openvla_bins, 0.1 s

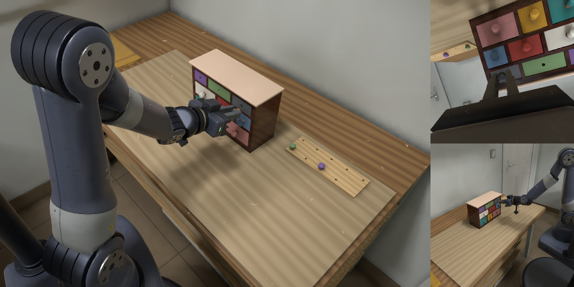R 48 -85 888, 70 -20 68, -66 -55 51, 18. Base. Camera 747, 1 -69 -72

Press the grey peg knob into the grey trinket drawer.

128 128 128 128 128 127 0 128 128 128
